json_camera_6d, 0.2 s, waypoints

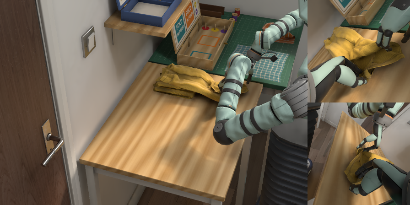R 392 -82 2127, 4 80 60, -84 35 -41, 28, tips 13 19 104, 18 60 106, 4 59 105. L 315 -21 2038, 31 81 49, 76 10 -65, 0, tips 14 -28 106, 19 -41 105, 7 -41 107. Base. Camera 1268, -1 -79 -61
{"right": {"position": [0.392, -0.082, 2.127], "rotation": [0.538, 0.491, -0.685, -0.842, 0.348, -0.411], "gripper": 0.028, "thumb": [0.013, 0.019, 0.104], "index": [0.018, 0.060, 0.106], "middle": [0.004, 0.059, 0.105]}, "left": {"position": [0.315, -0.021, 2.038], "rotation": [0.577, -0.573, 0.583, 0.756, 0.105, -0.646], "gripper": 0.000, "thumb": [0.014, -0.028, 0.106], "index": [0.019, -0.041, 0.105], "middle": [0.007, -0.041, 0.107]}, "base": [0.000, 0.000, 0.000]}

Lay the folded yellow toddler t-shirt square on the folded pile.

{"right": {"position": [0.392, -0.077, 2.131], "rotation": [0.538, 0.494, -0.683, -0.843, 0.344, -0.414], "gripper": 0.027, "thumb": [0.013, 0.019, 0.104], "index": [0.018, 0.059, 0.105], "middle": [0.003, 0.059, 0.105]}, "left": {"position": [0.315, -0.021, 2.038], "rotation": [0.571, -0.572, 0.589, 0.762, 0.102, -0.639], "gripper": 0.000, "thumb": [0.015, -0.054, 0.096], "index": [0.016, -0.028, 0.099], "middle": [0.004, -0.031, 0.101]}, "base": [0.000, 0.001, -0.001]}
